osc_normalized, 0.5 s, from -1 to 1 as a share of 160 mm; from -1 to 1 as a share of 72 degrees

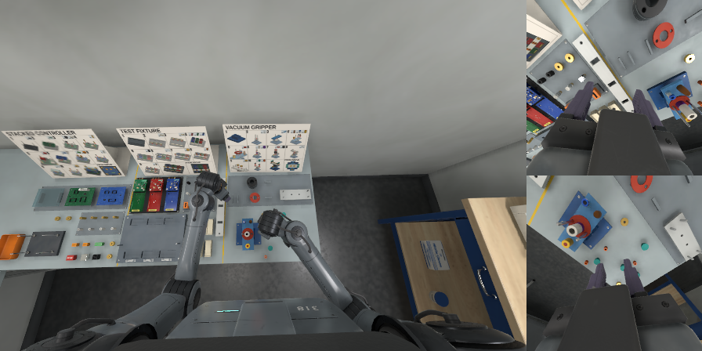R 241 -26 193, 0 0 -100, 83 -56 -1, 35. L 399 192 155, 0 0 -100, -70 -72 0, 73. Base. Camera 212 -2 981, 31 -1 -95, -3 -100 0

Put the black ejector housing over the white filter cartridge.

[0.124, -0.404, 0.004, 0.000, 0.000, -0.272, 0.26, 0.269, -0.436, -0.130, 0.000, 0.005, -0.265, -0.56, 0.000, 0.000, 0.000]
